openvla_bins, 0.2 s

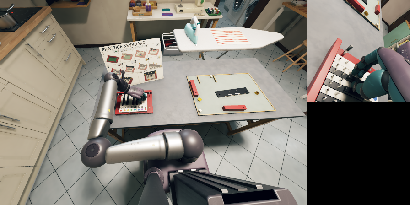R -92 -27 718, 9 53 84, 99 -1 -10, 12, tips 13 33 124, 24 59 126, 7 62 126, -10 43 56, -22 41 51. Base. Head -4 60. Camera 667, 0 -50 -87

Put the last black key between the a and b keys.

128 124 121 127 128 128 38 128 128 128 127 127 128 128 127 128 128 128 128 128 128 128 128 128 128 128 128
